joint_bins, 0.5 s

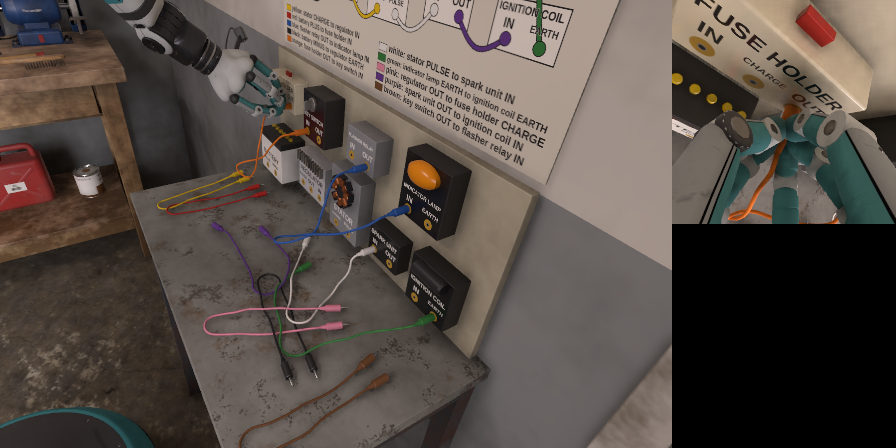R joints -7 31 107 -102 26 -139, 748 -23 224, 71 -34 -61, -49 -87 -8, 5, tips 0 -9 146, 10 -2 146, 5 9 147, -6 11 148, -11 -4 147. Torso joints 705. Base. Camera 216 -711 553, 59 55 -59, 71 -70 5

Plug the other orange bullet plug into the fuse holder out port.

127 124 134 125 129 133 0 128 128 128 128 128 128 128 128 128 128 128 128 128 128 128 128 128 128 128
